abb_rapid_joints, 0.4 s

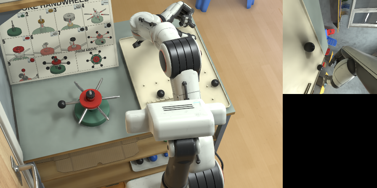R joints 1 40 91 -100 63 38, 716 -244 966, -26 -77 -58, 95 -32 -1, 24, tips 21 35 176, 21 99 178, 9 62 105, -14 57 94, -30 56 84. Torso joints 540. Base. Camera -352 344 2333, 51 -19 -84, -30 -95 3
MoveAbsJ [1.4,39.6,91.3,-99.8,62.8,37.8], vmax, fine, tool0;
g_MoveTo 24.0;
Set_thumb [20.9,35.0,176.4];
Set_index [21.3,98.9,178.3];
Set_middle [9.0,61.6,105.3];
Set_ring [-14.1,57.0,93.5];
Set_little [-30.0,55.5,84.5];
Set_torso [539.9];
Set_base [0.0,0.0,0.0];

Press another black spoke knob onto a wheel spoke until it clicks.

MoveAbsJ [2.2,42.0,91.3,-102.9,61.7,41.8], vmax, fine, tool0;
g_MoveTo 23.8;
Set_thumb [21.0,35.0,176.4];
Set_index [21.1,98.1,178.2];
Set_middle [8.9,61.8,105.6];
Set_ring [-14.2,56.9,93.5];
Set_little [-29.7,55.7,83.8];
Set_base [0.0,-0.1,0.0];
